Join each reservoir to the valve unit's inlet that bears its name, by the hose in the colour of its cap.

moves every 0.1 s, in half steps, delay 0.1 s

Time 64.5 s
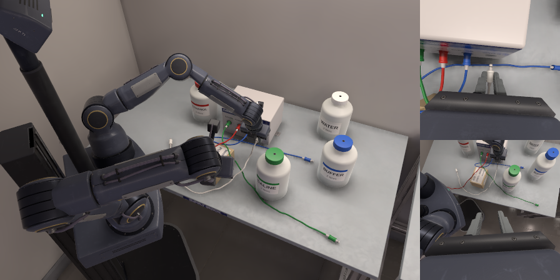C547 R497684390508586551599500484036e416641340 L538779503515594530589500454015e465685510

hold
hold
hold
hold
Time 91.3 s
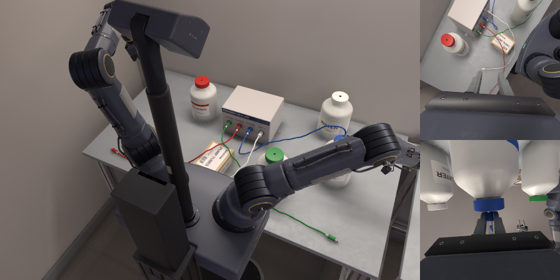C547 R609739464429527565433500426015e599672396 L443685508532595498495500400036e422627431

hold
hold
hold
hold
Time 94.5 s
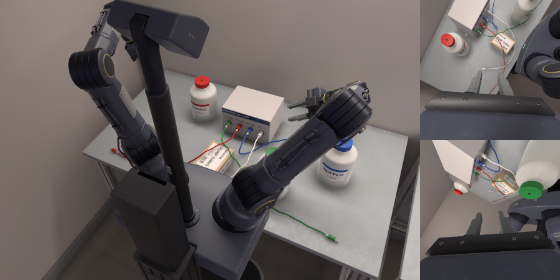C547 R557714472425558531500546411036e572640393 L443685508532595498495500400036e422627431

R421544523512476477500
R422544525512476477500
R424546524511476475500
R422546525513476474500
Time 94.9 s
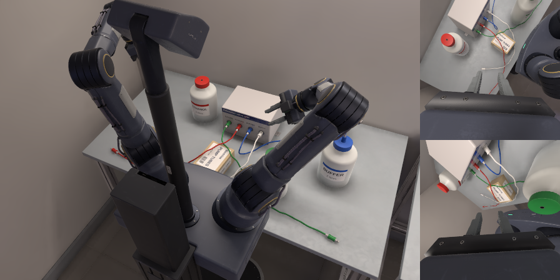C547 R541724478430568523524552418036e572641399 L443685508532595498495500400036e422627431

R424544524512476477500
R424544524512476477500
R425544526511476475500
R422546525513476474500
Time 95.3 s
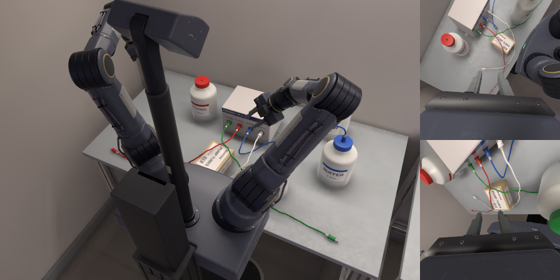C547 R525734484440578517547552429036e572642409 L443685508532595498495500400036e422627431

R422546525514476476500
R425544526512476477500
R425544526512476477500
R426544528514476476500
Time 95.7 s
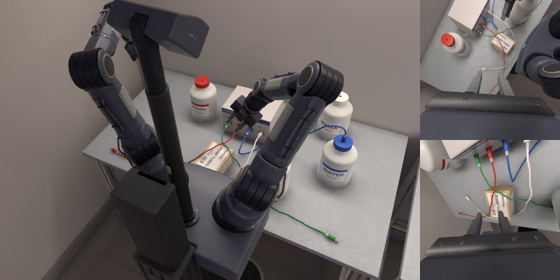C547 R508744490451586515568548444036e565644425 L443685508532595498495500400036e422627431

R425544526513476474500
R425542526511476475500
R424544529512476477500
R426544528512476477500
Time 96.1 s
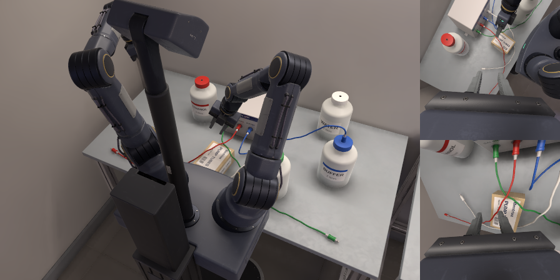C547 R492754496464592515584538462036e549645440 L442685508532595498495500400036e422627431

R426544528514476476500
R426542528514476476500
R426542528512476477500
R426542528512474477500e392534528
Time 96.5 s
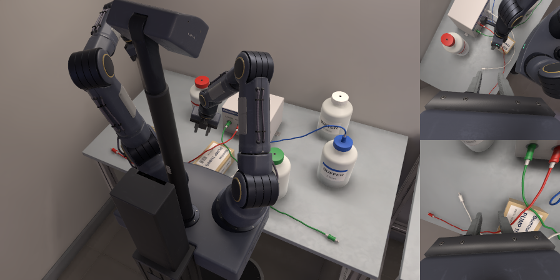C547 R476764502478596518595525482036e526648451 L442685508532595498495500400036e422627431

R426542528512476477500e394540520
R424542529512476477500e393546514
R418546530512478477500e394556511
R415546532512480480500e402566509
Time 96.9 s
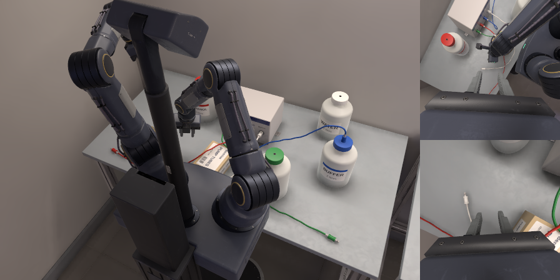C547 R460773509491597523600510501036e504657455 L442685508532595498495500400036e422627431

R416546531508486486500e416572510
R426540528505492493500e437568510
R439532522503496498500e453560510
R453526515
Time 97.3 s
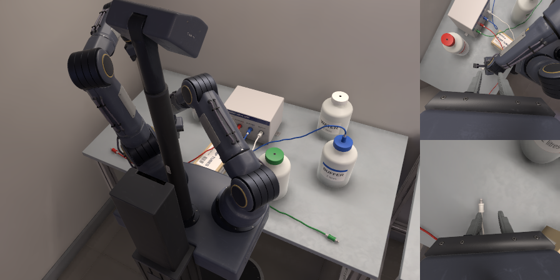C547 R443783516497596527599500510036e486671458 L442685508532595498495500400036e422627431

R470516508
R481508504
R492502502
hold
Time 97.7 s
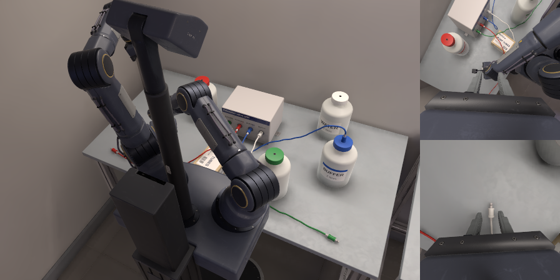C547 R437786518497596528599500510036e481679459 L442685508532595498495500400036e422627431

hold
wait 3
R503498496
R504498495
hold
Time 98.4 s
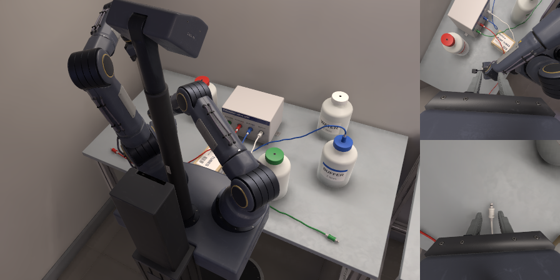C547 R437786518497596528599500510036e481679459 L442685508532595498495500400036e422627431

hold
hold
R502506499500502500500
R503516498500506500500
R503528498500508500500
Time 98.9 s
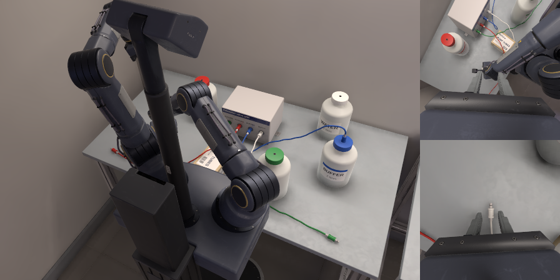C547 R438787518497596528600500509036e481679459 L442685508532595498495500400036e422627431

R503532498500510500500
R503530498500508500500
R503522498500506500500
R501512497500504500500
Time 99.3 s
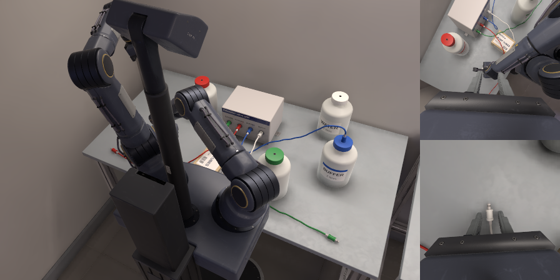C547 R438794518499596527600500503036e479684459 L442685508532595498495500400036e422627431

R501504497
hold
R501500497
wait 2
R501498497502500499464
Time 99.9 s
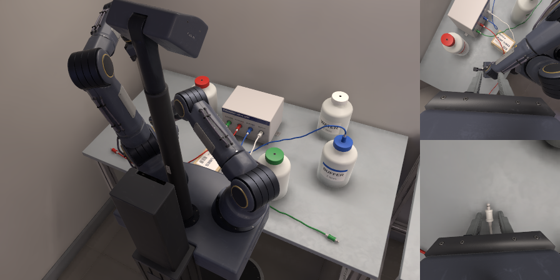C547 R438795518499596527600500502036e478685459 L442685508532595498495500400036e422627431

hold
hold
hold
hold
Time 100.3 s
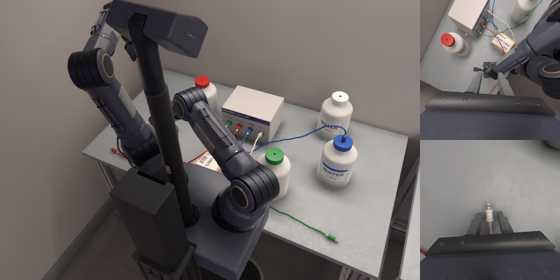C547 R438795518500596528600500502034e478685459 L442685508532595498495500400036e422627431

hold
hold
hold
R502496499
R502480499
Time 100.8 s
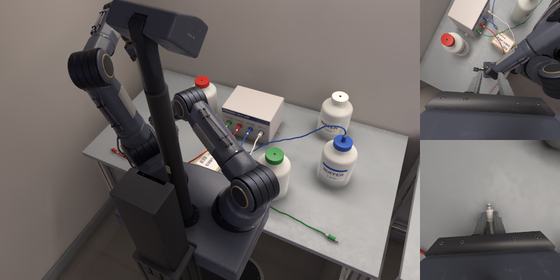C547 R438795518500596528600500502015e478685459 L442685508532595498495500400036e422627431

R501460497
R500434496
R505418488498502501500
R516408471497504504500
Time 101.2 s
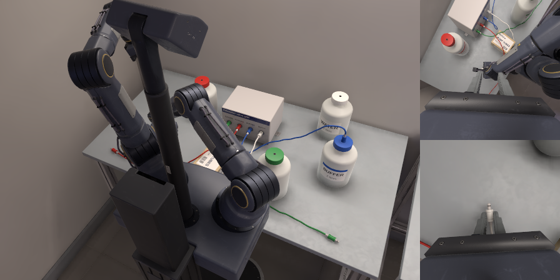C547 R438788518500596528600500502015e479680458 L442685508532595498495500400036e422627431

R526410451497506506500
R530410440497510511500
R534414433495516516500
R534422433493520520500
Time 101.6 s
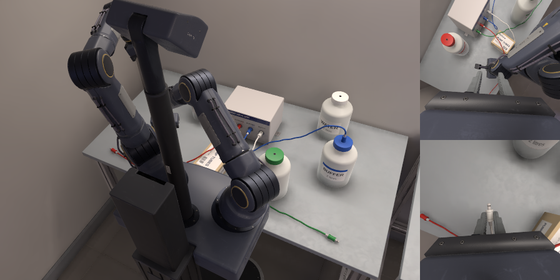C547 R443768509496596527600505497015e487661451 L442685508532595498495500400036e422627431

R532424434491524521500
R532424434492524523500
R530428435492524523500
R530426435493524524500
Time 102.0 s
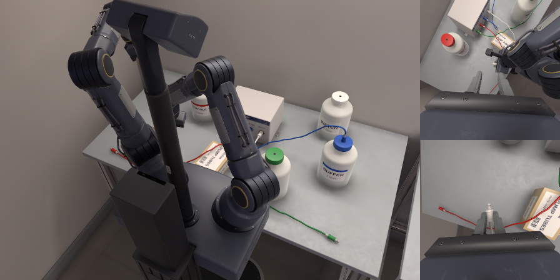C547 R450752496485596524596520481015e500644440 L442685508532595498495500400036e422627431

R531426437491524525500
R529426438490524524500
R529426438490524524500
R529428438492524523500
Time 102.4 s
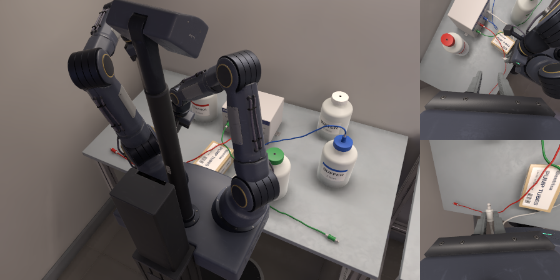C547 R456737483472593523586535463015e517633427 L442685508532595498495500400036e422627431

R533426436493524524500
R536426437491524525500
R541428443491524525500
R553436455490524524500
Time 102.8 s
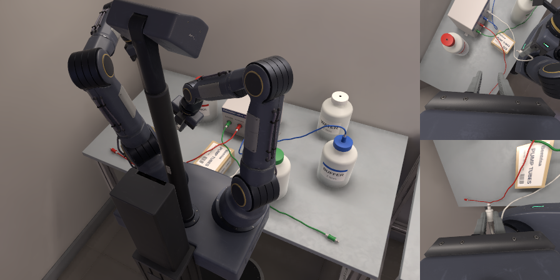C547 R463721470460588524571546447015e533628409 L442685508532595498495500400036e422627431

R568442466492524523500
R581454485493524524500
R590468500493524524500
R591484516490522524500
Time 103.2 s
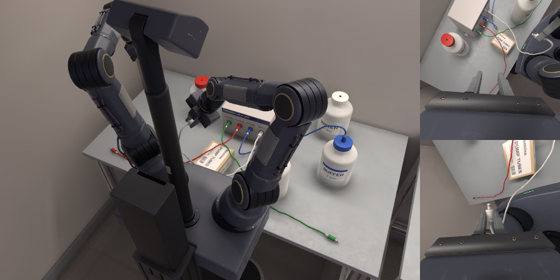C547 R476709463449582528551554433015e547629388 L443685508532595498495500400036e422627431

R591494527492522523500
R589498533492524523500
R590500534492524523500
R593500535493524524500
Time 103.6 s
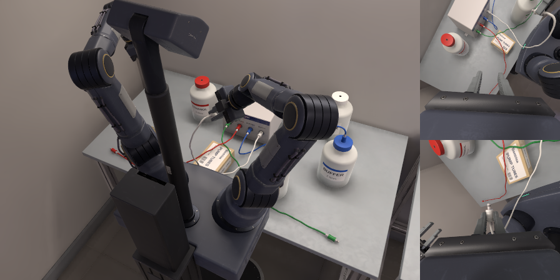C547 R495707468440574532529557423015e549630381 L443685508532595498495500400036e422627431

R593502535493524524500
R593502535492526523500
R592502533492526523500
R593500535494524522500
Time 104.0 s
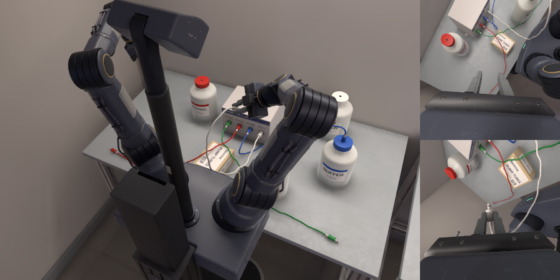C547 R515707475434564539505556417015e550630385 L443685508532595498495500400036e422627431

R590500534494524522500
R590502534493524524500
R593502535493524524500
R593502535492524523500
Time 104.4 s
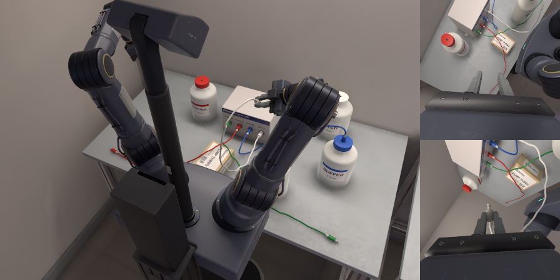C547 R535708483432555548480550416015e554631394 L443685508532595498495500400036e422627431

R595500534492524523500
R595500534493524524500
R592500533495524524500
R592500533493526524500
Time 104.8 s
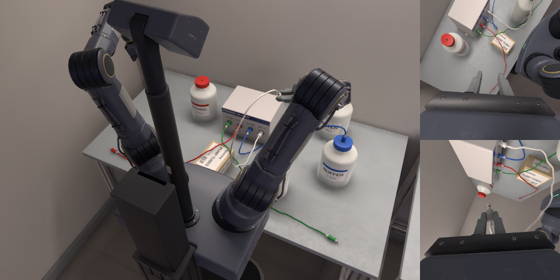C547 R555708491432546557458540418015e560635405 L443685508532595498495500400036e422627431

R593500535493526524500
R593502535493526524500
R596502536493526524500
R596504533495524524500
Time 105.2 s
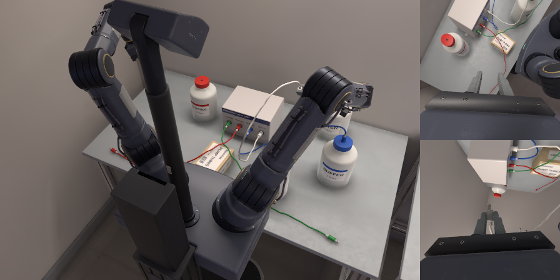C547 R575708498436538567438526426015e568641414 L443685508532595498495500400036e422627431

R594506532494524522500
R595512534494524522500
R596522536494522522500
R592540533496518518500
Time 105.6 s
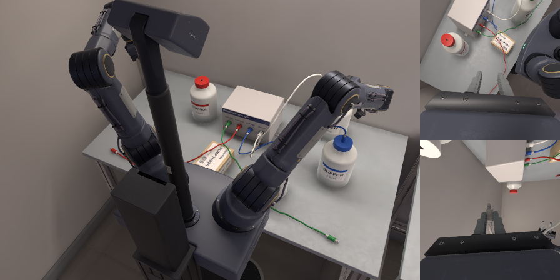C547 R596710506442531576423511437015e577650421 L443685508532595498495500400036e422627430

R583554529496516514500
R560566521498510508500
R532570512499506503500
R511560503
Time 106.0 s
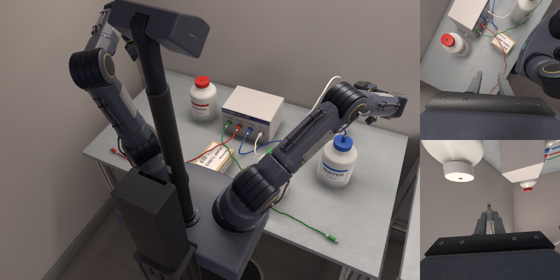C547 R613721512447528580417500445015e587666428 L443685508532595498495500400036e422627430

R500544500500502500500
R497526499e502516512
R497514499
hold
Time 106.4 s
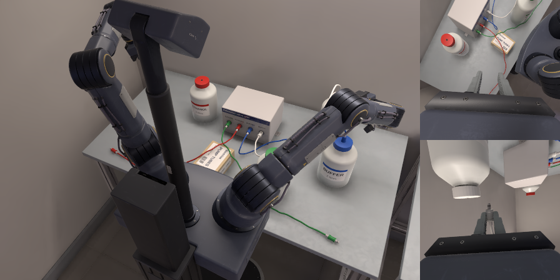C547 R615731513448527581416500446015e589672430 L443685508532595498495500400036e422627430

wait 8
R497498499
hold
hold
R496498497
hold
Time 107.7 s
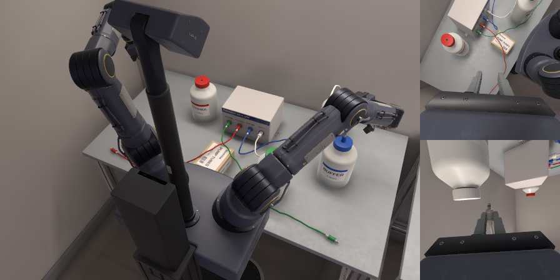C547 R614732513448527581416500446015e589672431 L443685508532595498495500400036e422627430

R498498501
R505500509
R511500519
R516502528
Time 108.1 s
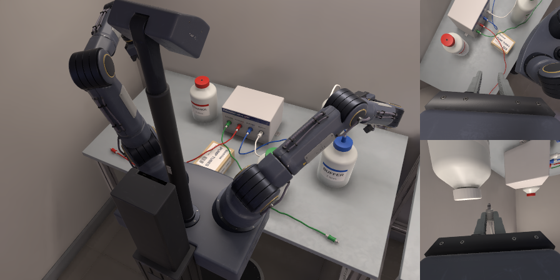C547 R615732514448527581416500446015e589673432 L443685508532595498495500400036e422627430

R520502535
R521502534
R519502530
R515502526
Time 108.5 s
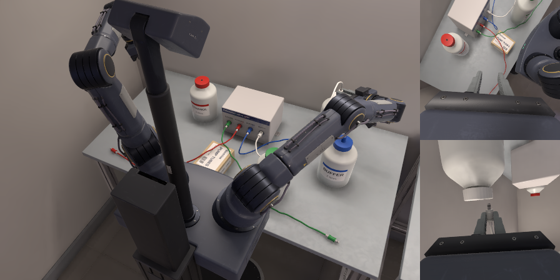C547 R619733522448528581416500446015e591681435 L443685508532595498495500400036e422627430

R511500519
R507498512
R504498507
R499504503
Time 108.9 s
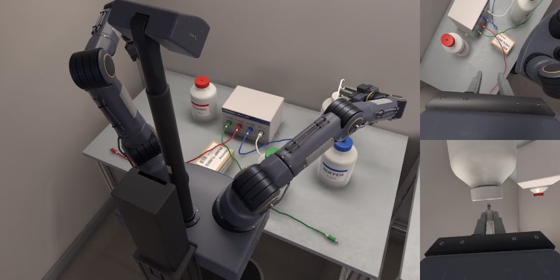C547 R622734526448527581416500446015e592687437 L443685508532595498495500400036e422627430

R499508498
R499508498
R499508498
R497508499
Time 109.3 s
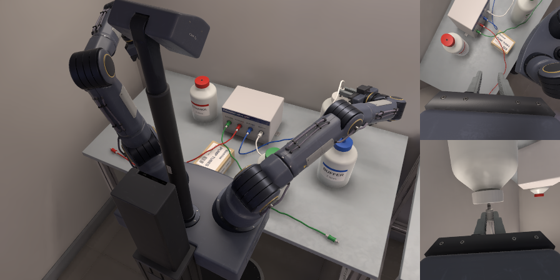C547 R622735526448527581416500446015e592689438 L443685508532595498495500400036e422627430

R496508497
hold
R496502497498500501500
hold
hold
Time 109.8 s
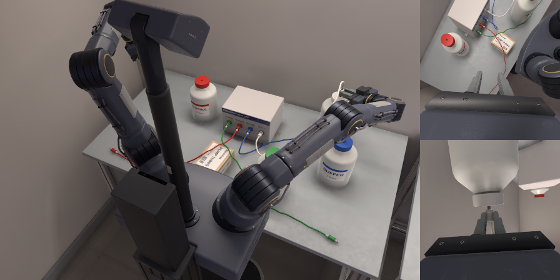C547 R622736526449527581415500447015e592690438 L443685508532595498495500400036e422627430

R496508497
R496516497
R496520497
R496520497
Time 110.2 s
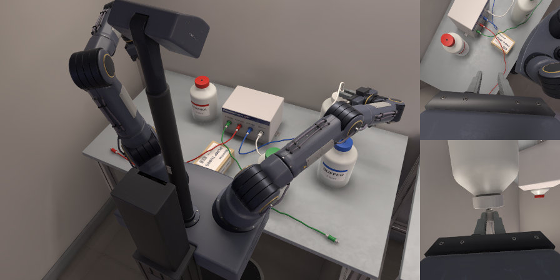C547 R622738526448527581416500447015e593690438 L443685508532595498495500400036e422627430

R496520497
R496522497
hold
hold
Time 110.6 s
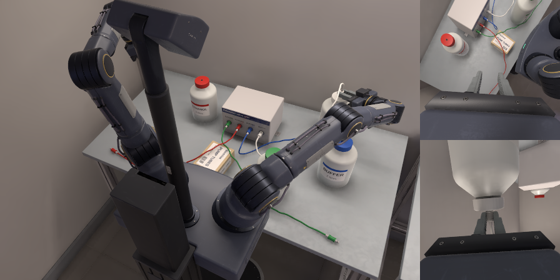C547 R622739526448526582416500447015e593692438 L443685508532595498495500400036e422627431

R496508497
R496502497
R496500497
R496496497
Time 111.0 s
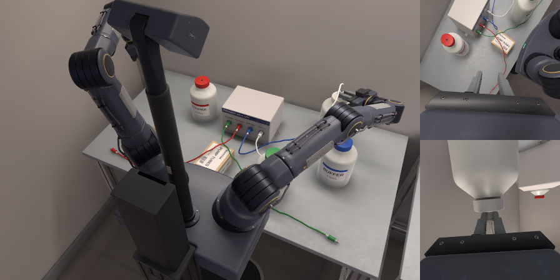C547 R622739526448527581416500447015e593692438 L443685508532595498495500400036e422627431

hold
hold
R496496497500500500521
hold
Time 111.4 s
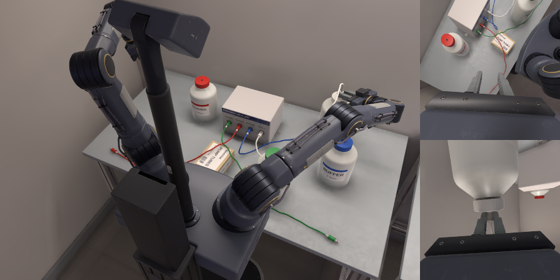C547 R622739526449528581415500447015e593691438 L443685508532595498495500400036e422627430

hold
hold
R499498498
hold
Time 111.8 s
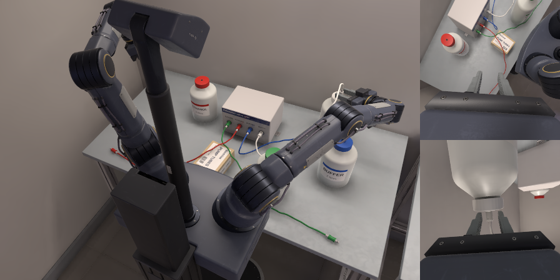C547 R622739526449528581415500447036e593691438 L443685508532595498495500400036e422627430

R500498496 L493508499
R502496492 L484522500
R507494484 L470540500500496500500
R511492478 L459556500498490501500
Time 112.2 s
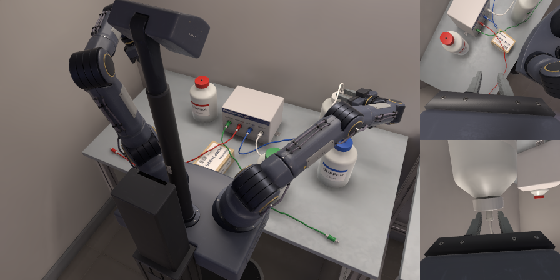C547 R623739525448528581415499447036e593691438 L441688508532595498495500400036e422627431

R513490474 L454560503497480502500
R515488473 L458556503497470502500
R516488471 L463550503497464502500
R518486467 L464548502495462503500
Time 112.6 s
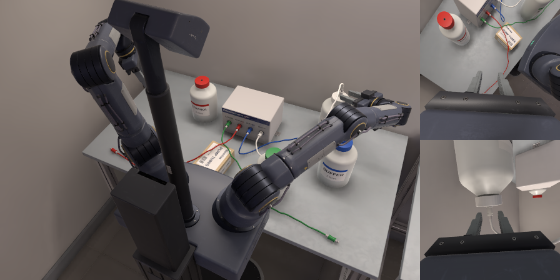C547 R626737520448528581415500447036e594690435 L432700509531595501512497401036e423627432

R517486470 L467544502495462503500
R516486471 L467544502495462503500e510498513
R514486472 L467542502495464503500
R516484471 L465544503495462503500
